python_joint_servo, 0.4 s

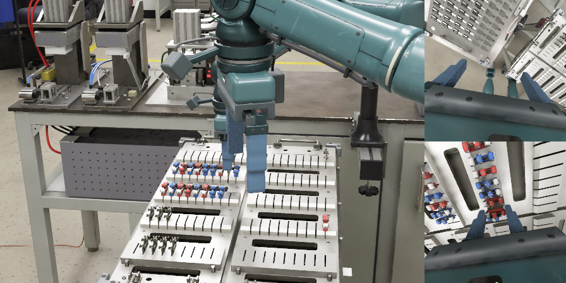R joints 91 71 -117 88 -89 65 36, 436 -455 848, 0 0 -100, -32 -95 0, 39. L joints 100 31 -81 77 -84 106 -133, 530 174 1118, 0 0 -100, 0 -100 0, 110. Torso joints 415. Base. Camera 681 889 1432, -14 -92 -37, -99 16 -2
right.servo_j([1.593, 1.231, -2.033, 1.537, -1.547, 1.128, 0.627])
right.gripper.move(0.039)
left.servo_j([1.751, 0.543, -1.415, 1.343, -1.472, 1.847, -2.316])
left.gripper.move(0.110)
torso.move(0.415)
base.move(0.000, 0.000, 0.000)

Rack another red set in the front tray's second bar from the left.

right.servo_j([1.659, 1.258, -1.990, 1.701, -1.588, 1.234, 0.768])
right.gripper.move(0.000)
